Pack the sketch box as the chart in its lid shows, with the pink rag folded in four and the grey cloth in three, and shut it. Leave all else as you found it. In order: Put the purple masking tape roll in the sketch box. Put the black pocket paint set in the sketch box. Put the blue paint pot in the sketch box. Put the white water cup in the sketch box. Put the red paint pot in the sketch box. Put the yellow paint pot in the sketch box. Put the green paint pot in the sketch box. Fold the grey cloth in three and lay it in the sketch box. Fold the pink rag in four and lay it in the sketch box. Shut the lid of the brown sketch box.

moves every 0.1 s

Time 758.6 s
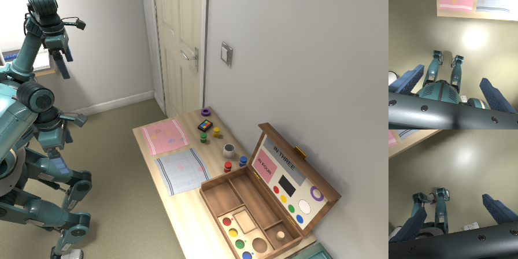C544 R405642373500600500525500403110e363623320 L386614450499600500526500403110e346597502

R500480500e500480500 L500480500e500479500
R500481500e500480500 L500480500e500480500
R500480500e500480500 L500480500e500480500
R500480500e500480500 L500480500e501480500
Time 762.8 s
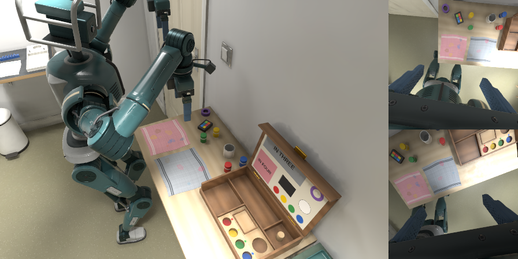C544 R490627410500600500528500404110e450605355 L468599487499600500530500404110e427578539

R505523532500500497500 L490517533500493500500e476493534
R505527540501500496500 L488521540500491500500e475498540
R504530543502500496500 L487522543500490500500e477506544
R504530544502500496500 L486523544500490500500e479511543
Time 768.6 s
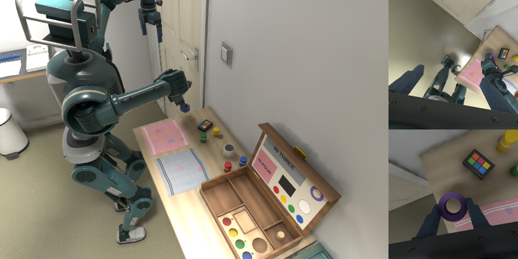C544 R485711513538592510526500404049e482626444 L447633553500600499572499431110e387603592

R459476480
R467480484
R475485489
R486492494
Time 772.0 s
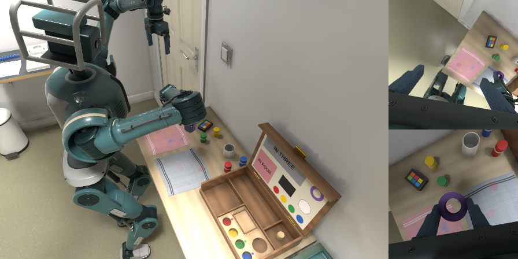C544 R496698460538592508520500402049e496613390 L458633524500600499572499431110e398603563

R533499454499506500500
R534500455499505500500e496498455
R534501456500505500500e493498457
R533501457500506500500e492502458
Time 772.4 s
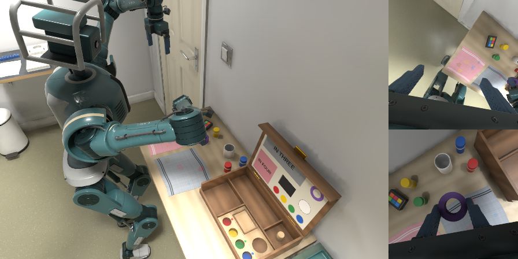C544 R511698440538592505512500401049e495613370 L458633524500600499572499431110e398603563

R532501456500506500500e491506460
R532501457499505499500e490511458
R532501457500505499500e489517460
R533502456500506500500
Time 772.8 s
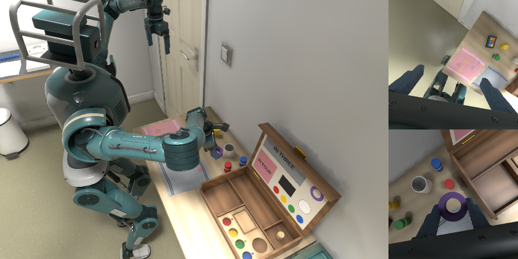C544 R525698422539592502504500400049e490618352 L458633524500600499572499431110e398603563

R534503455500506500500e487516468
R534504455499505500500e487518471
R534504455499505500500
R535503455500506499500
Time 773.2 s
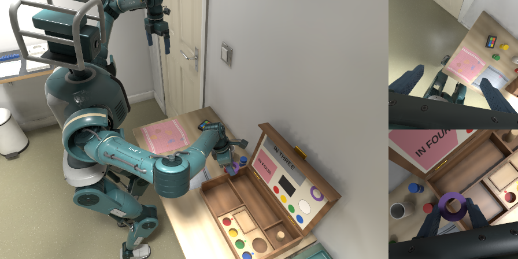C544 R539700402538592498497499400048e485624340 L458633524500600499572499431110e398603563

R535503454500506499500
R534503453500505500500
R533503454500505500500
R532505455500506499500
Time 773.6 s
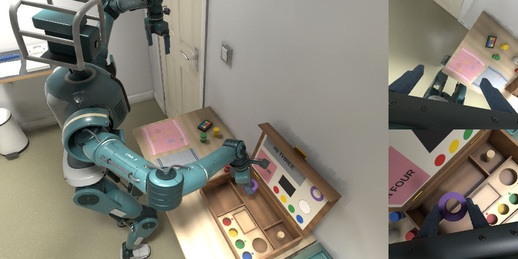C544 R554701383538592495489500401048e481628334 L458633524500600499572499431110e398603563

R532507455500506499500e501504500
R533509455500505500500
R534510456499505500500
R533513456499505499500
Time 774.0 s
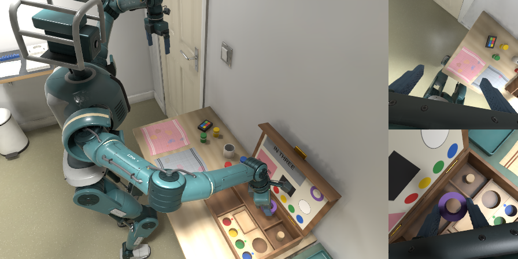C544 R568705363537592492480500402048e483631336 L458633524500600499572499431110e398603563

R530515459500505499500
R522521469500504499500
R513526482
R505528492500501500500
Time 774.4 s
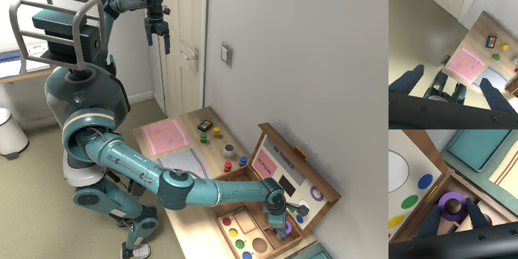C544 R578714349538592490475500403048e487638341 L458633524500600499572499431110e398603563

R501525499
R500515501
R500505501
hold
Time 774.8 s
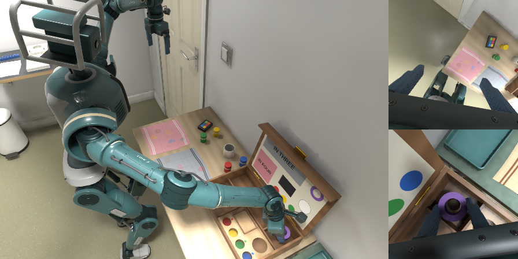C544 R578720349537592490475500403048e488642343 L458633524500600499572499431110e398603563

hold
R500501500
R502501499
R503502499
R502504499
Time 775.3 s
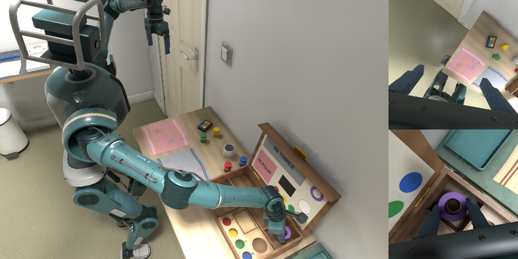C544 R579721349537592490475500403048e489642344 L458633524500600499572499431110e398603563

R500505500
R500505500
R500505501
R501506500
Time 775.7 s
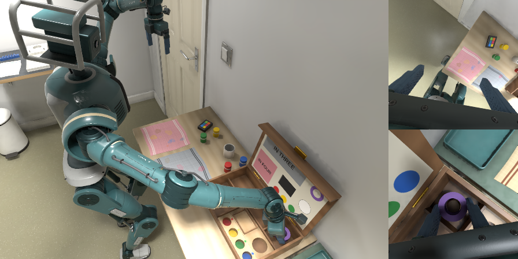C544 R579723349537592490475500403048e489643344 L458633524500600499572499431110e398603563

R501507500
R501505500
R501505500
R501505499
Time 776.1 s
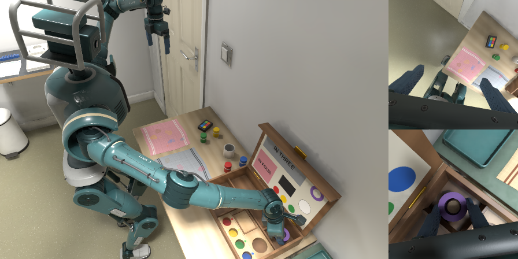C544 R579725349537592490475500403048e490645345 L458633524500600499572499431110e398603563

R501505499
R501506499
R501507500
R501506500
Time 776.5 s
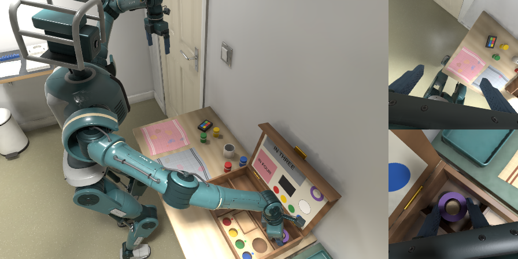C544 R579728349537592490475500403048e490646346 L458633524500600499572499431110e398603563

R501505500
R501505500
R501506500
R501506500
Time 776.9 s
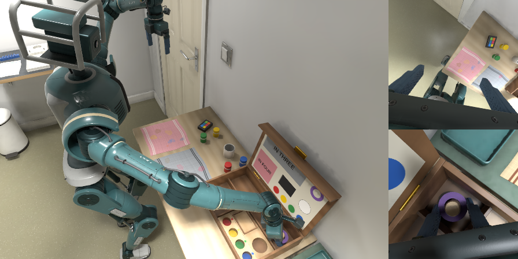C544 R579730349537592490475500403048e490648347 L458633524500600499572499431110e398603563

R501504499
R500500500
hold
hold
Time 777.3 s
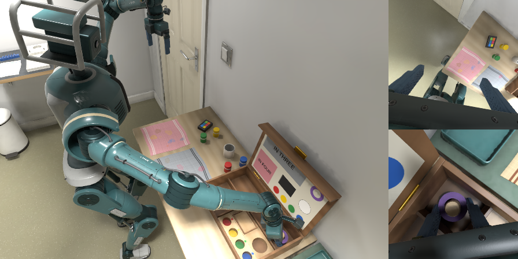C544 R579730349537592490475500403048e490647347 L458633524500600499572499431110e398603563

hold
hold
hold
R501500500500500500514
R501500500500500500508
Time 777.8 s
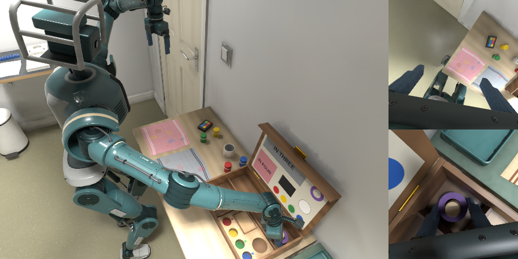C544 R579730349537592490475500403056e490648347 L458633524500600499572499431110e398603563

hold
hold
R499496500
R499484501
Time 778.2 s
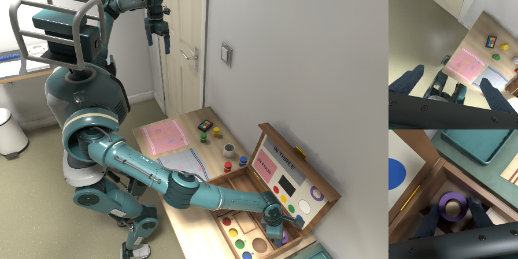C544 R579729349537592490475500403056e490647346 L458633524500600499572499431110e398603563

R498470504500498500516
R495459512500495501500
R490457521500492502500
R486462533500490503500
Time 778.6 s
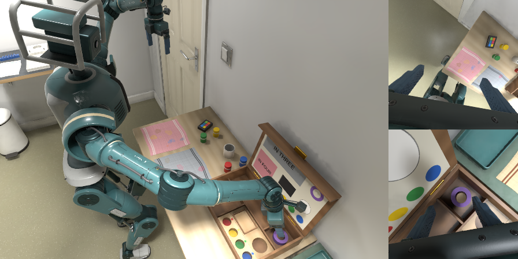C544 R576712356537593493483499401072e487638341 L458633524500600499572499431110e398603563

R482470542500489503500
R480477548501489503500
R478483549501489503500
R478487551500489503500e502488505
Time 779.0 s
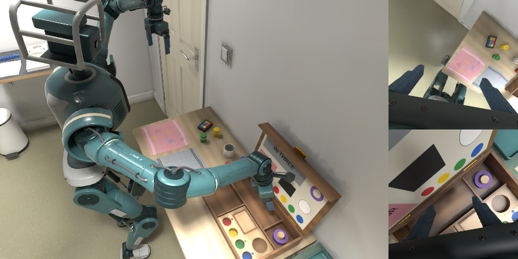C544 R567703376534594499500500400072e485632339 L458633524500600499572499431110e398603563

R477490552500489503500e505489509
R478492552500489503500e507489513
R478494551500489503500
R478495551500490503500
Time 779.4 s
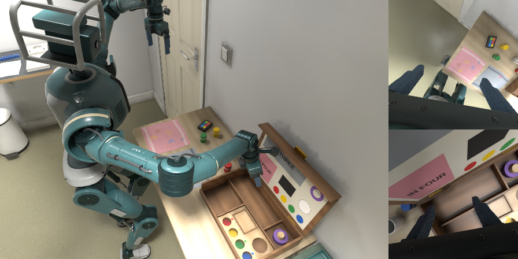C544 R557699398530595504516499401072e488627344 L458633524500600499572499431110e398603563

R477497551500489503500
R477499552500489502500
R476501552500489502500
R476502553499489503500
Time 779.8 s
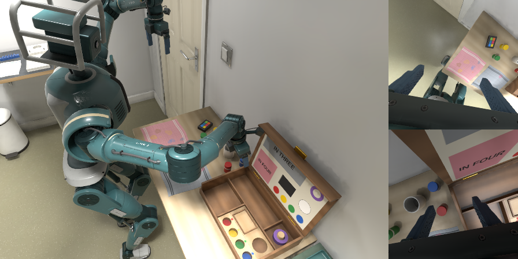C544 R547699420526596508531499405072e493626353 L458633524500600499572499431110e398603563

R476501554499489503500e513496535
R478501554499489503500e511496536
R478501553500489502500e510498538
R476503551500490502500
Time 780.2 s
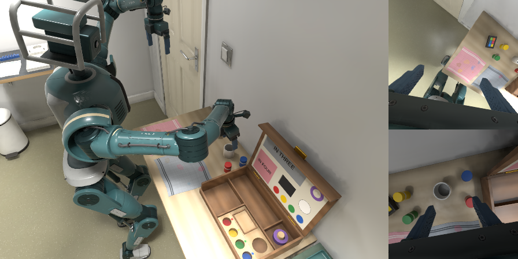C544 R537700443520597510546499411072e497625368 L458633524500600499572499431110e398603563

R476504550499490502500
R476506549499489502500
R477507550499489502500
R477508549499489502500
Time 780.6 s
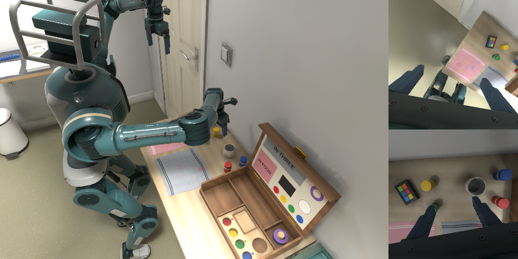C544 R527702464516598511560499420072e500627385 L458633524500600499572499431110e398603563

R477509550499489502500
R477510551499489502500
R478512551498489502500
R480515549498489502500
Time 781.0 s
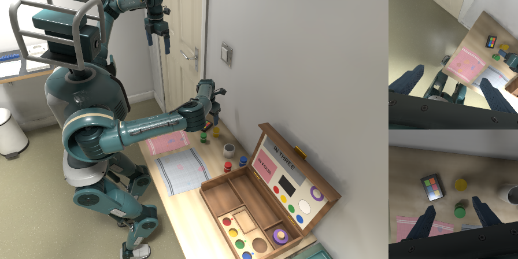C544 R517707486511599510572500431072e497633405 L458633524500600499572499431110e398603563

R483518542499491501500
R488520530500494500500
R494518518500496500500
R498510507
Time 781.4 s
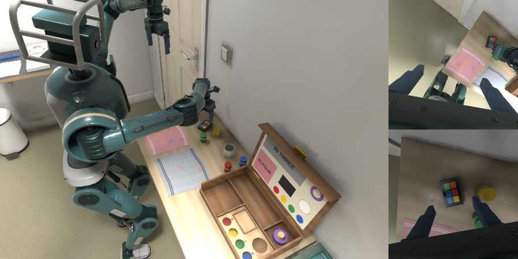C544 R512715497508599510578500437072e492640420 L458633524500600499572499431110e398603563

hold
hold
hold
hold
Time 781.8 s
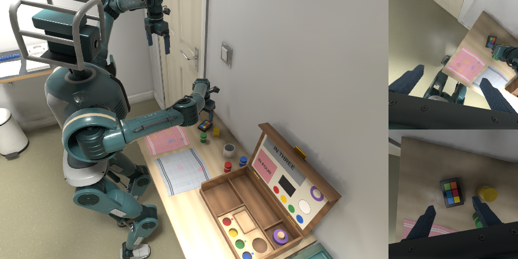C544 R512715497509599510578500437072e492640420 L458633524500600499572499431110e398603563

R502510502
R503520504
R503528505
R502528504
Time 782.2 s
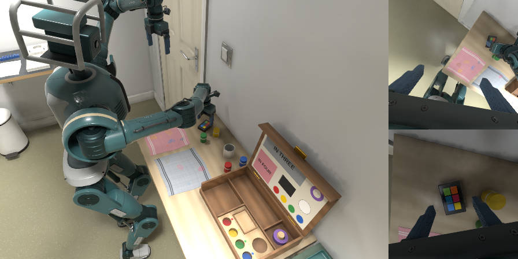C544 R513724499508599510578500437072e490645423 L458633524500600499572499431110e398603563

R502526503
R502521502
R501513501
hold
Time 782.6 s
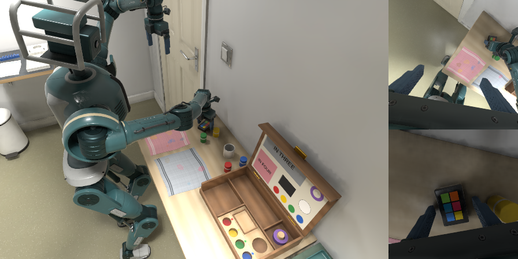C544 R514731499509599510578500437072e487652426 L458633524500600499572499431110e398603563

hold
R500500500500500500464
R501500500
hold
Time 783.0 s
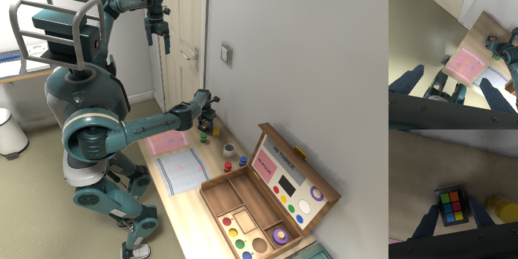C544 R514731499509599510578500437055e487652426 L458633524500600499572499431110e398603563

hold
hold
hold
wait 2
R500487499500501500500
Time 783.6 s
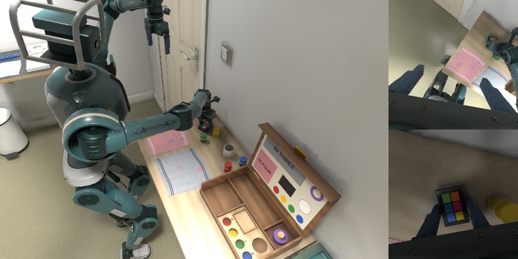C544 R514731500509599510578500437049e487652426 L458633524500600499572499431110e398603563

R501474497500503500500
R504464490500510500500e512472487
R506462481500516500500e514467478
R509465471500518500500
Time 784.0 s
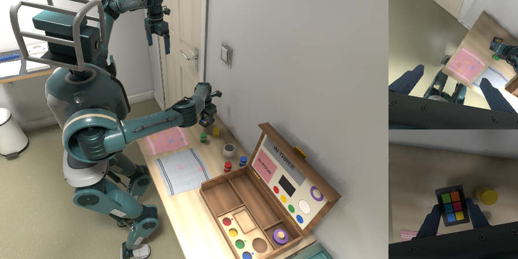C544 R516718495510599509568500427049e492641420 L458633524500600499572499431110e398603563

R510470464500519500500
R509478458500519501500
R509482455500519501500
R510487453499519501500
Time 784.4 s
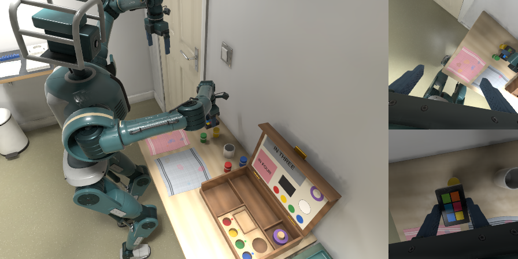C544 R520707479512599507546500411049e498631403 L458633524500600499572499431110e398603563

R511489451499519500500
R511492450500519500500
R512494450500519500500e501488460
R513497451499519501500e498489463
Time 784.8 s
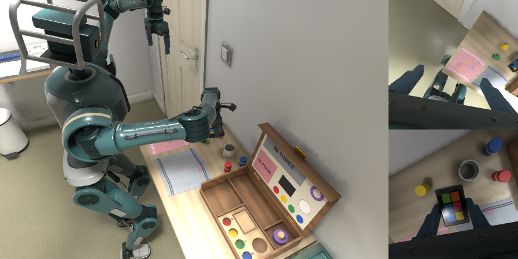C544 R525703457514599503519500402049e499626386 L458633524500600499572499431110e398603563

R513498451499519500500
R512499452500519500500
R512499452500519500500
R512500452500519500500
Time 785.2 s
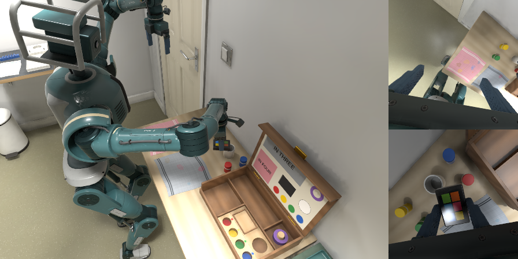C544 R531703437514599499491500400049e498623370 L458633524500600499572499431110e398603563

R512502451499519500500
R512504451499519500500
R512504452500519500500e490500471
R511504452500519500500
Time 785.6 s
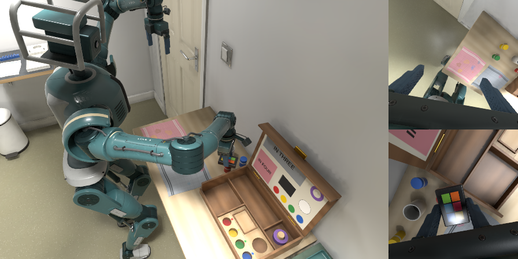C544 R536704416513599495463500407049e494624356 L458633524500600499572499431110e398603563

R510504452500519500500
R510506452500519500500
R510507453500519500500
R510509454499519500500
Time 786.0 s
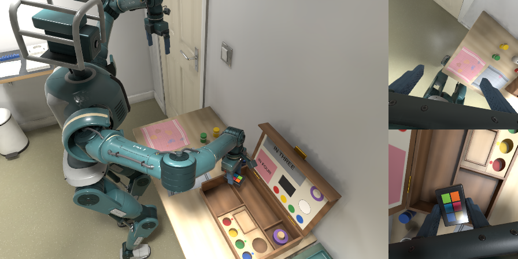C544 R540707395511599492438500421049e489626345 L458633524500600499572499431110e398603563

R510510454499519500500
R510510454500519500500
R510512453500518500500
R510515455500518500500
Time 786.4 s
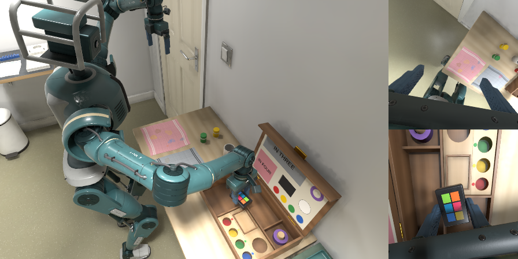C544 R545711375508599489419500441049e484630338 L458633524500600499572499431110e398603563

R510519460500517500500
R507522472500512500500
R504522485499506499500
R502513495499502499500
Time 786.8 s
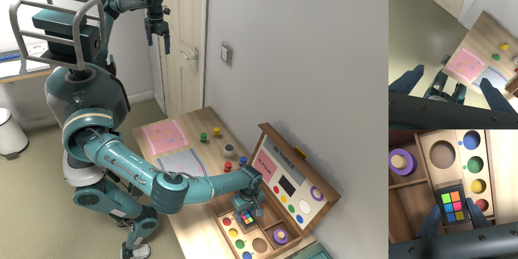C544 R548720362506599488410500457049e484634336 L458633524500600499572499431110e398603563

R500504499
hold
hold
R500500500
R500501501
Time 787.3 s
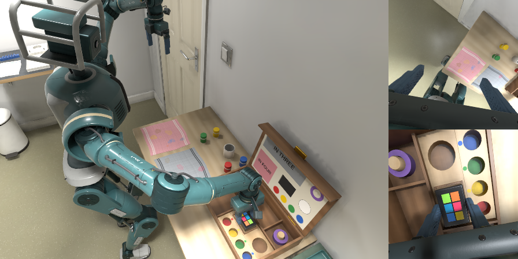C544 R548721362506599487410500457049e484635336 L458633524500600499572499431110e398603563

R501502501
R501503501
R501504500
R500505500
